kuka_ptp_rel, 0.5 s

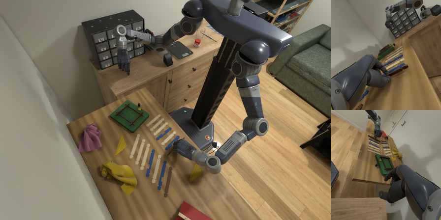R joints 62 46 -46 82 80 -100 -67, 465 -299 133, 5 15 -99, 34 93 16, 21, tips 15 22 124, 15 72 126, 6 43 74, -10 40 66, -21 39 60. L joints 77 47 -84 65 117 -77 -96, 454 258 21, 13 -48 -87, -29 82 -50, 0, tips 15 -39 124, 16 -54 126, 6 -43 71, -10 -41 63, -21 -39 57. Torso joints 614. Base. Camera 777 496 904, -37 -44 -82, -83 55 8

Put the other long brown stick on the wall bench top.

R: GRIP(20.8)
L: PTP_REL {A1 -0.02, A2 0.00, A3 0.07, A4 0.02, A5 -0.04, A6 -0.04, A7 0.05}
L: SET_thumb({thumb_x 0.8, thumb_y 2.9, thumb_z 0.9})
L: SET_index({index_x -1.0, index_y -2.2, index_z 1.3})
